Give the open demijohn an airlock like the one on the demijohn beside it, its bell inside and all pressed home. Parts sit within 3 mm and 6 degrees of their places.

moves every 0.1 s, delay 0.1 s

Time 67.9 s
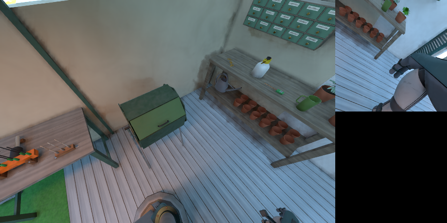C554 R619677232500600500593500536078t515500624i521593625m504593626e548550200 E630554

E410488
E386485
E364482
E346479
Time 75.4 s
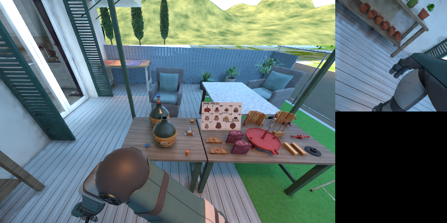C535 R404685296500600500403500524078t515500624i521593625m504593626e479559281 E485534

R500521500e500521500
R500522500e500522500
R500522500e500522500
R500521500e500522500
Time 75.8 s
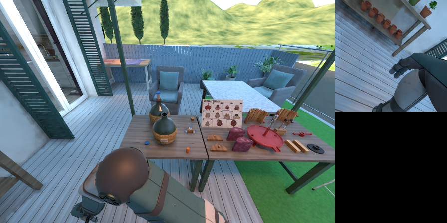C535 R404685296500600500403500524078t515500624i521593625m504593626e479559281 E485534

R501521500e500521500
R500521500e500521500
R500521500e500521500
R500521500e500521500
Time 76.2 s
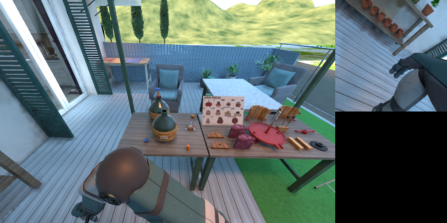C535 R404685296500600500403500524078t515500624i521593625m504593626e479559281 E485534

R501521500e501521500
R500521500e500522500
R500521500e500522500
R500521500e500522500
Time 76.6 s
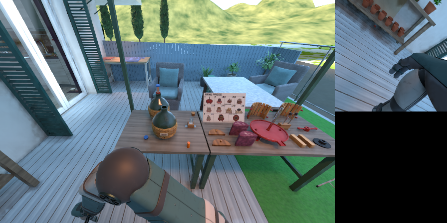C535 R404685296500600500403500524078t515500624i521593625m504593626e479560281 E485534

R500520500e502521500
R500516500e504519499
R500513500e503515499
R501509500
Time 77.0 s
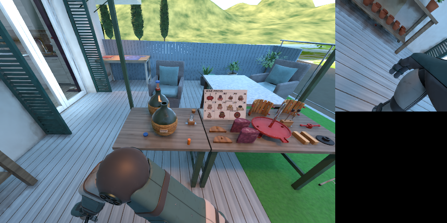C535 R404684296500600500403500524078t515500624i521593625m504593626e480558281 E485534

R501506500e499506500
R500504500
R500502500
hold
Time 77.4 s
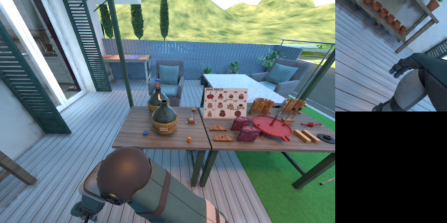C535 R404684296500600500403500524078t515500624i521593625m504593626e480558281 E485534

hold
R499500492500498500500
R499500483500496500500
R498499472500494500500
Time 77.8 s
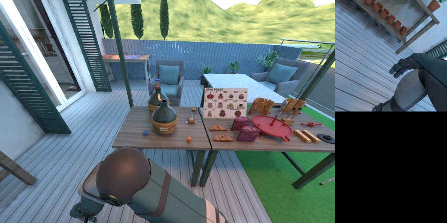C535 R404684294500600500403500523078t515500624i521593625m504593626e480558280 E485534

R498500465500493500500
R497500462500492500500
R496499461500492500500
R495499460500492500500
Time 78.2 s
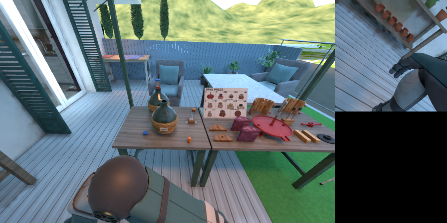C535 R403684280500600500401500512078t515500624i521593625m504593626e480557275 E485534

R496500459500492500500
R496501459500492500500
R497500459500492500500
R498500463500492500500
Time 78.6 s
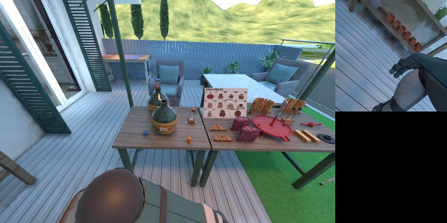C535 R401683264500600500400500500078t515500624i521593625m504593626e479557268 E485534

R499500467500493500500
R499500474499495500500
R499500481499497500500
R499500490
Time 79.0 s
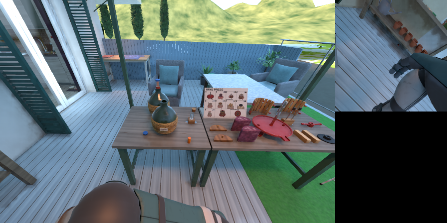C535 R400683252500600500400500491078t515500624i521593625m504593626e478558263 E485534

R500500496
hold
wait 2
R500502500
R500505500e500505500
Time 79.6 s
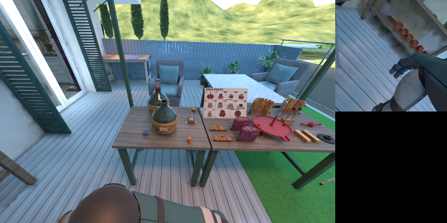C535 R400684251500600500400500491078t515500624i521593625m504593626e478558262 E485534

R500508500e501509500
R500511500e501512500
R500514500e501515500
R500518500e500518500
